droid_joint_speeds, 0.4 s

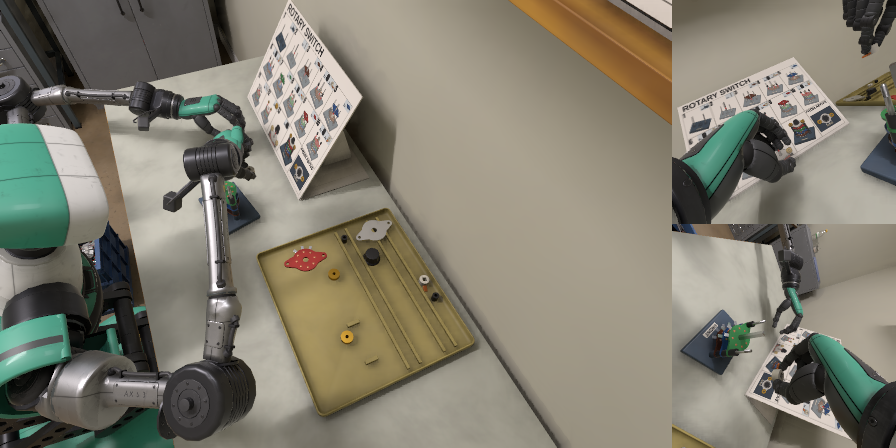R joints 135 39 -73 105 107 -65 -33, 543 12 174, 50 10 -86, -10 99 5, 6, tips 15 33 124, 16 63 125, 6 45 63, -10 43 56, -22 41 51. L joints 112 97 -79 134 74 -20 35, 570 224 78, 50 -43 -75, -75 22 -63, 20, tips 15 -30 124, 21 -64 125, 4 -65 125, -12 -65 122, -27 -67 109. Torso joints 53. Base. Camera 432 -577 806, 27 51 -82, 89 -45 2

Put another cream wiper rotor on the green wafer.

[0.08, -0.19, 0.02, 0.17, -0.10, 0.05, 0.35, 1.00, 0.003, 0.003, -0.001, 0.000, 0.000, 0.000, 0.000, 0.000, 0.000, 0.000, 0.000, 0.000, -0.001, 0.002, 0.000, 0.00, 0.00, 0.00, 0.00, 0.00, 0.00, 0.00, 0.79, 0.000, 0.000, 0.000, 0.000, 0.000, 0.000, 0.000, 0.000, 0.000, 0.000, 0.000, 0.000, 0.000, 0.000, 0.000, -0.001, 0.000, 0.000, 0.000]
